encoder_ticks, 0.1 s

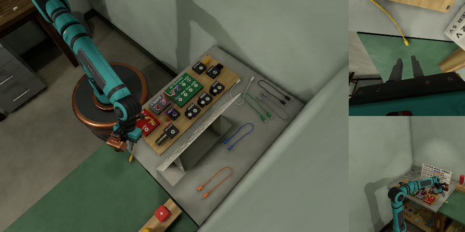R joints -4 -2 112 -30 60 74, 667 -50 100, 25 -41 -88, 84 55 -2, 24. Camera 1059 23 1019, -39 18 -90, 55 84 -7
2000,2020,3328,1712,2726,2885,24

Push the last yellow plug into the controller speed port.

1999,2006,3369,1615,2640,2909,24
